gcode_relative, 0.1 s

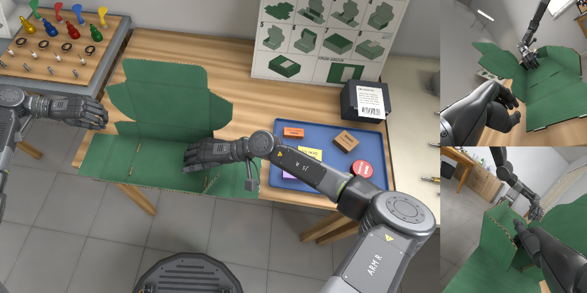R 437 -75 803, 0 36 -93, 10 93 36, 0, tips 56 104 74, 21 89 126, 5 88 126, -13 91 122, -32 97 106. L 551 245 837, 5 -51 -86, -9 86 -51, 9, tips 16 -36 122, 21 -58 124, 4 -62 124, -13 -65 122, -28 -67 110. Base. Camera 134 -151 1528, 46 3 -89, 4 -100 -1

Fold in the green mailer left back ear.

T2 G91 G1 X6.1 Y-12.6 Z-1.6 A-0.8 B0.1 C0.5 S18.6
T2 M100 (thumb) -0.7 6.8 1.7
T2 M100 (index) 0.0 -3.8 1.0
T2 M100 (middle) 0.0 -1.7 0.8
